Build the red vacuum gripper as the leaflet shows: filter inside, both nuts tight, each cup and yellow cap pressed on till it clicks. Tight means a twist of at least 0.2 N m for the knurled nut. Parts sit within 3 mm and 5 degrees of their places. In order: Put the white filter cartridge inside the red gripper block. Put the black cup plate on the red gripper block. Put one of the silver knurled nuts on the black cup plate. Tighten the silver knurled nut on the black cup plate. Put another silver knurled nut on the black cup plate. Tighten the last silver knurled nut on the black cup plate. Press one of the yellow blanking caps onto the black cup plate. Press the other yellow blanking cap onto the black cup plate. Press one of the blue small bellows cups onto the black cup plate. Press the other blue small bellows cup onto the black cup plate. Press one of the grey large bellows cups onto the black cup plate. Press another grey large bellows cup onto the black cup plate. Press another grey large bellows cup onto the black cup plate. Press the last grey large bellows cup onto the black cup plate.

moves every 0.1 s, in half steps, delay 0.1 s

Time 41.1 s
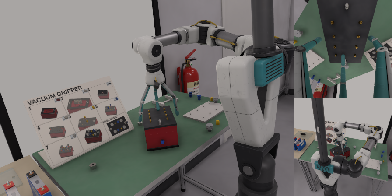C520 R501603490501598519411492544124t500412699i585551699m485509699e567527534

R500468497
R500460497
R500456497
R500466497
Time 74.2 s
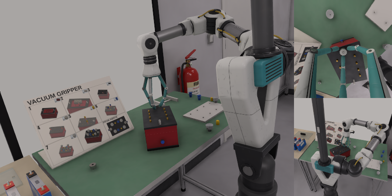C520 R498601503500600499583500445034t500477699i520511700m480512700e580517536

R500498497502364501500
R500498497500364500500
R500498497500364500500
R500498497500364500500e498522506
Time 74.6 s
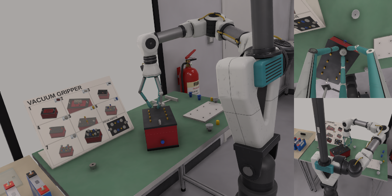C520 R498601503500600499598500519034t500477699i520511700m480512700e580522538

R500498497502364501500
R501498496502364501500
R501498496502364501500
R501500498501364498500
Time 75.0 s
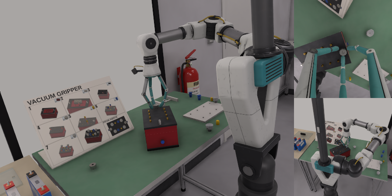C520 R498601502499600500564501577034t500477699i520511700m480512700e580524538

R500498497501364498500e497518503
R500498497500364500500
R500498497500364500500
R500498497500364500500
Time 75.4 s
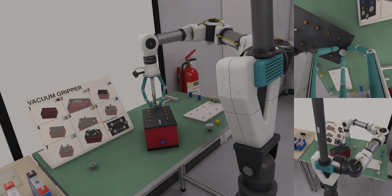C520 R498601503500600500482500598034t500477699i520511700m480512700e579528539

R500498497500364500500e503518505
R500498497500364500500
R500498497500364500500
R500498497502364501500
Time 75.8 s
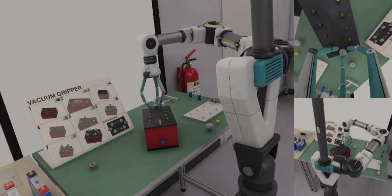C520 R498601503500600499418500557034t500477699i520511700m480512700e579531540

R500498497502370501500e500514503
R501498496500406500500
R500498497501448498500
R500498497
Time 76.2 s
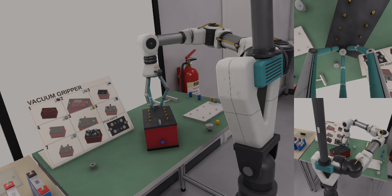C520 R498601503500600499400500503034t500477699i520511700m480512700e579533540

hold
hold
hold
Rt500505500i495498500m505497500
hold
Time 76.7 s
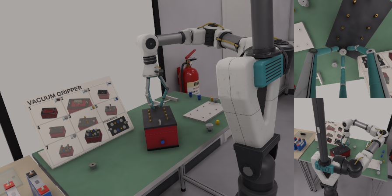C520 R498601503500600500400500500031t500478699i519511700m481511700e578532540

Rt500505500i495497500m505497500
R500498497500502500500t500505500i495497500m505497500
R500498497500506500500t500499500i499499500m505497500
R500498497500514500500t500504498i494496497m506496497
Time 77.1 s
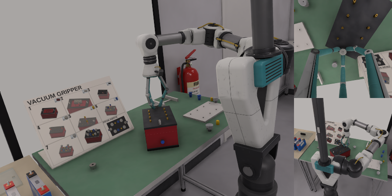C520 R498601503500600500400500501023t500481700i516509700m485509701e578532540

R500498497500532500500t500513495i484491493m515491493
R501498496500552500500t500519494i476487490m522487490
R501498496500584500500t500515496i481489493m517489493
R501496496500608500500e506488499
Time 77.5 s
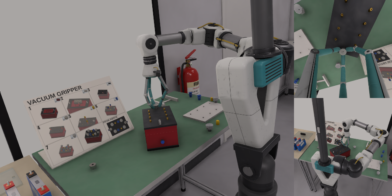C520 R498601503500600500404500527020t500483699i514509699m487508699e578532540

R501496496500626500500i483488493
R501498496500632500500t500514495
R498498496500636500500
R498498496500636500500t500515495i481487492m518487492e504482498
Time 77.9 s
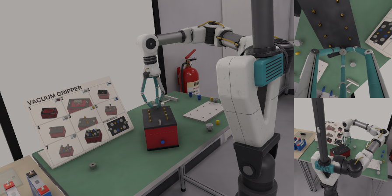C520 R498601503500600500447501585020t500483699i514509699m487509699e579530540

R498496496500636500500t500517495i479485491m520486491
R498496496502636501500t500519493i477484489m523485489
R498496496500636500500t500520493i476483489m524484489
R498496496500638500500e507482498
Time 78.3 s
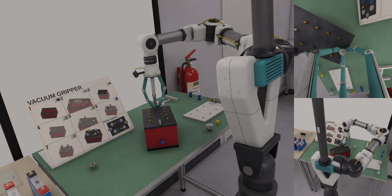C520 R498601503500600500512500599020t500483699i514509699m487508699e579527539

R498496496500638500500
R497496497502636501500
R497496497502636501500e504480495
R497498497500636500500
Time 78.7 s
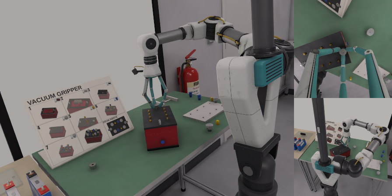C520 R498601502500600500584500554020t500483699i513509699m487508699e579523538

R497498497500636500500
R497496497500636500500e505476494
R498496499500636500500i476481488
R498496499500638500500
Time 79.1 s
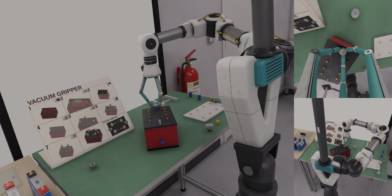C520 R498601502500600499598500480020t500483699i514509699m487508699e580519537

R498496499500638500500
R498498499500636500500e505472491
R498496499501636498500
R498496499501636498500
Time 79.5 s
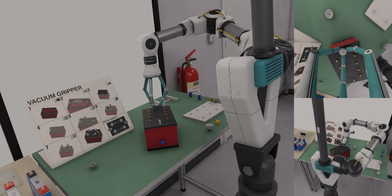C520 R498601502500600499555499417019t500483699i514509699m487508699e580515535

R498496499501636498500
R500496500502636501500m522483488
R500498500502636501500e504470488
R501498498500638500500
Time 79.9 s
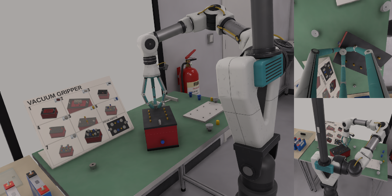C520 R498601502500600500481500402019t500483699i514509699m488508699e580510533

R501496498500638500500
R501496498500630500500
R501496498500592500500
R501496498500552500500
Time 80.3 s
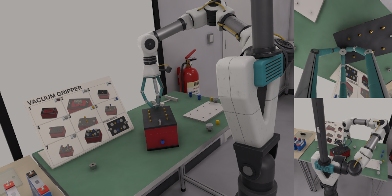C520 R498601502500600500421500439019t500483699i514508699m488508699e579505531

Rm522483489
hold
hold
hold
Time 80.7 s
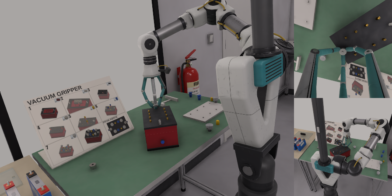C520 R498601503500600500416500446019t500483699i514509699m488508699e580505530

Rt500510497i488490495m511491495
R503496497500494500500t500499500i500500501m500500501
R503496497500472500500i501500500m499500500
R500498497500442500500t500499500i501500500m499500500e501512506
R500498497500408500500t500498500i501500499m499500499
R500498497500384500500t500497500i502501499m499501499
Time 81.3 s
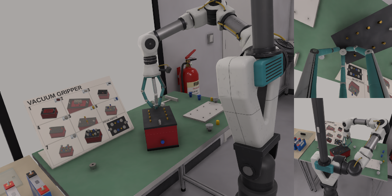C520 R498601503500600500428499431024t500481699i516510700m485509700e580506531

R500498497502368501500i503501500m498502500
R500498497502362501500i502501500
R500498497502360501500i502501500m497502500
R500498497501360498500t500499500m497501500e499532514
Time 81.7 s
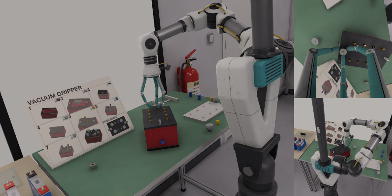C520 R498601503500600499484499401029t500478699i519511699m483510699e580511533

R500498497501360498500
R500498497500360500500
R501500496502360501500m499500500e500528510
R500498497502360501500
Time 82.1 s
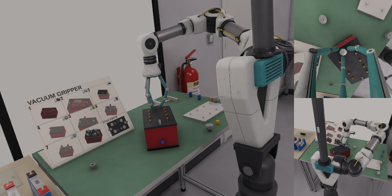C520 R498601503500600499559499420033t500477699i520511699m481511699e580516536

R501498496502358501500t500499500
R498498496500358500500
R500498497500358500500e502526510
R500498497500360500500
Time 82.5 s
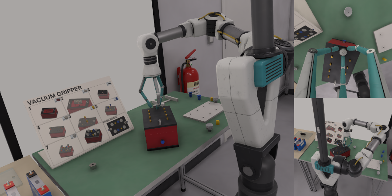C520 R498601502500600500600500497034t500477699i520511699m480511699e580521537

R500498497502360501500
R501498496500360500500
R500498497500360500500e501520506
R500498497500360500500
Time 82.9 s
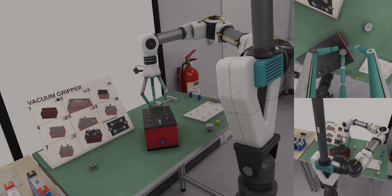C520 R498601502500600500578500563034t500476699i520511699m480511699e579524538

R500498497502360501500
R500498497502360501500
R500498497500358500500
R500498497501358498500e497516503
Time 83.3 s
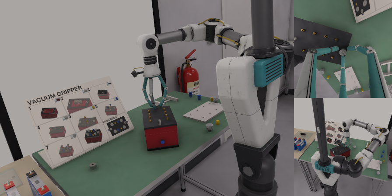C520 R498601503500600500499500600034t500476699i520511699m480511699e579528539

R500498497500358500500
R500498497500366500500
R501498498500404500500
hold
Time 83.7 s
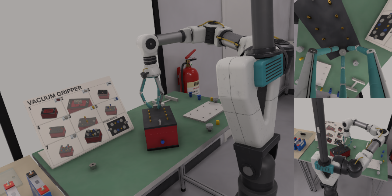C520 R498601503500600500429500570034t500476699i520511699m480511699e579531540

hold
hold
hold
hold
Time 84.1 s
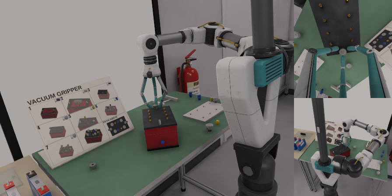C520 R498601503500600500419500559034t500476699i520511699m480511699e579531540

Rt500503500i496498500m504498500
hold
Rt500503500i496498500m504498500
Rt500503500i496498500m504498500
R499498494500506500500t500503500i496498500m504498500
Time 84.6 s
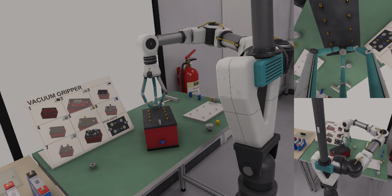C520 R498601503500600500420500559024t500480699i516509699m484509699e579531540

R501498496500514500500t500503500i501500500m504498500
R500498497500532500500t500505498i492495497m508495497
R500498497500554500500t500517494i477486490m523486490
R498498496500586500500t500521492i470483486m528483486
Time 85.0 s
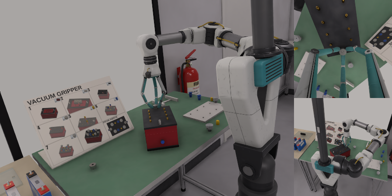C520 R498601503500600499427500568021t500482699i515508699m486509699e579531540

R498498496500614500500i471485487m527483487e504484498
R501498496500632500500m528482486
R500496497500640500500t500521492i470485486
R498498496500644500500t500524491i467483484m532480483e505480497
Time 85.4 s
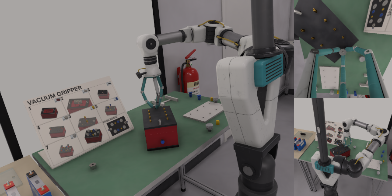C520 R498601503500600500491500600019t500483698i514508699m487508699e579528539

R498498496500644500500i466482483m533479483
R498496496500646500500t500527489i463480480m537477479
R498498496500646500500t500528488i461479479m538476478
R498498496500646500500e504480495
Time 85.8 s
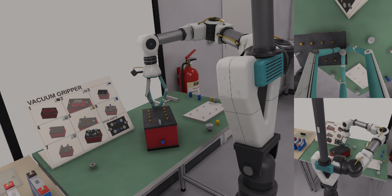C520 R498601503500600500559500581019t500484698i513508699m487508699e579526539

R500496497500644500500
R500496497500644500500
R500496497500644500500e505476494
R500496497500646500500
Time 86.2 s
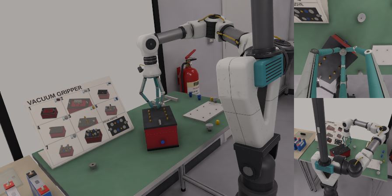C520 R498602502500600500599500511019t500484697i513508699m487509699e580522538

R498496496500646500500
R498496496500646500500e503476493
R500496497500638500500
R498496499500598500500
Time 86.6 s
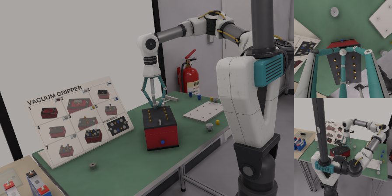C520 R498602502500600500568500427019t500484697i514508699m487509699e580517536

R500496497500554500500
hold
hold
Rt500527490i460480479m538475478
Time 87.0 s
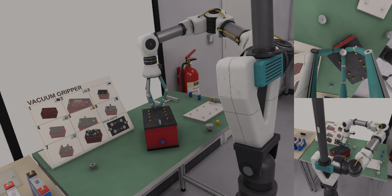C520 R498602502500600499550499413018t500484697i514508699m487509699e580516535

hold
R500496497502506501500
R500496497502516501500
R498496499500526500500
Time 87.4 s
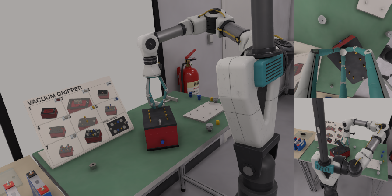C520 R498602502500600500547500412019t500484697i513508699m487509699e580515535

R498496499500532500500
R498496499500534500500
R500496497500534500500e501490496
R500496497501534498500i459480478m537474477
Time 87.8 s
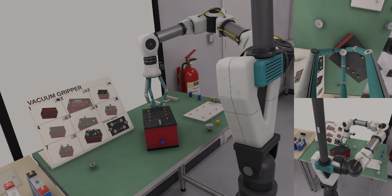C520 R498602502500600499530499405019t500484697i514508699m487509699e580514535

R500496497501534498500
R500496497502534501500
R500496497502534501500
R500496497500534500500
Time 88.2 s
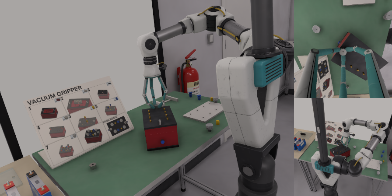C520 R498602502500600500511500401018t500484698i514508699m487509699e580513534

R498496499500534500500
R498496499500534500500i458482478m536474478
R500496497500534500500
R500496497500536500500i457484478m535472478
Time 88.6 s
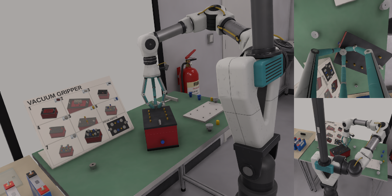C520 R498602502500600500492500400019t500484698i515507699m488510698e580512534

R500496497500536500500
R500496497500536500500
R500496497500534500500
R500496497502528501500i456485478m534471478
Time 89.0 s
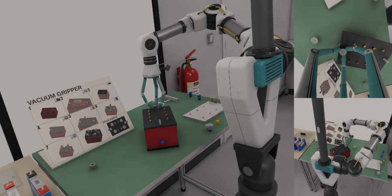C520 R498602502500600499472499404019t500484698i515506699m489510698e580511533

R500496497502518501500
Rt500527490i455487478m532469479
hold
hold
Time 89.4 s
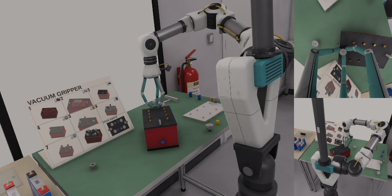C520 R498602502500600500466500406019t500484698i515506699m489510698e580510533

Ri454488478m532468479
hold
R500496497500508500500
R500496497500514500500i454489477m532467478
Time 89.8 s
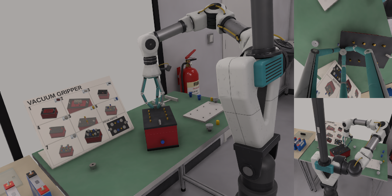C520 R498602502500600500465500406019t500484698i515506699m489510698e580510533

R500496497500520500500
R500496497500520500500
Rt501527489i453490477m531467478
hold
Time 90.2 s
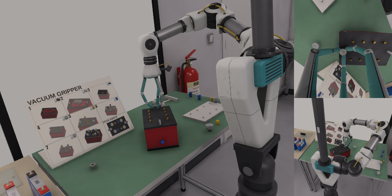C520 R498602502500600499457499410019t500484698i515506699m489510698e580510533

hold
Ri453491477m531465478
hold
hold
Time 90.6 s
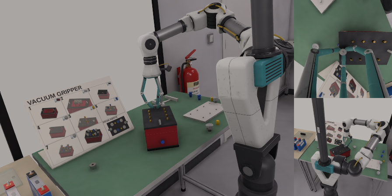C520 R498602502500600499456499410019t500484698i514507699m488509698e580510533

R500494497t500514495i477492491m518484491
R500492497t500501500i500499500m501500500
R500488497t500499500i501501500m499500500
R500480497t500499500m498500500
R501470496t500498500i500502500m498500500
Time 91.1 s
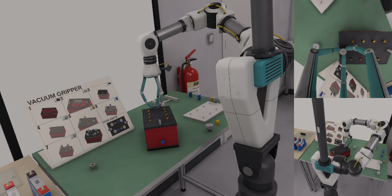C520 R498600503500600499455499411024t500482698i517508699m486511699e580509533

R500460497t500498500i501501500m498501500e508482493
R500454497t500491501i508505500m490504500
R500452497i508506500
R501466496t500494501m492502500
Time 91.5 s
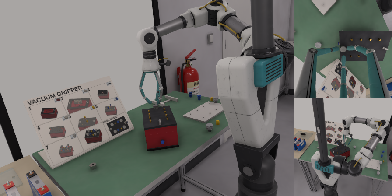C520 R498594502500600500455499411039t500474699i523512699m478514699e581506531

R500480497
Rt500499500
Rt500499500
hold
hold
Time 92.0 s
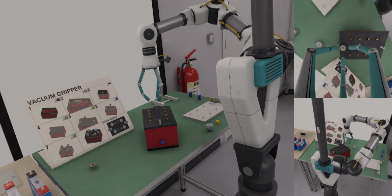C520 R498591503500600500455499411045t500471699i525514699m475514699e582505531

hold
hold
R501500498
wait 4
B499504500
B495515500
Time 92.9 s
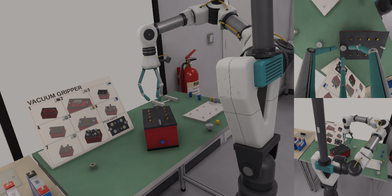C520 R498592503500600500455499411045t500471699i525514699m475514699e582505531

B490530500
B486543500
B485548500
B486544500
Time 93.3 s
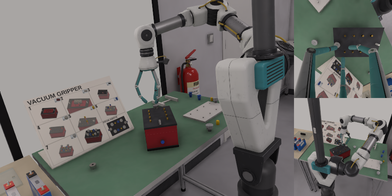C520 R493592493499600499455499411045t500471699i525514699m475514699e574505520

B489533500
R511498509500502500500 B494516500
hold
hold
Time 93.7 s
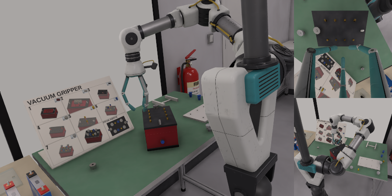C520 R482591477501600501455501411045t500471699i525514699m475514699e568505507

hold
hold
hold
hold
